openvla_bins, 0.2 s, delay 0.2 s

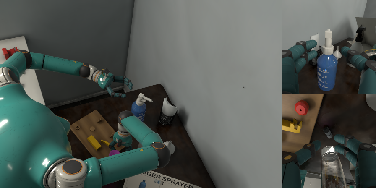R -100 292 1706, -16 79 59, 92 34 -21, 25, tips 0 -24 145, 12 18 147, -12 19 146. L -69 -16 1730, 88 43 -19, -46 70 -54, 47, tips 0 33 146, 12 -32 147, -12 -31 146. Base. Camera 2300, 11 -56 -82

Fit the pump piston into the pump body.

126 135 132 127 130 131 44 128 127 128 128 129 128 128 128 128 128 128 128 128 128 128 96 128 128 128 128 128 128 128 128 128 128 128 128
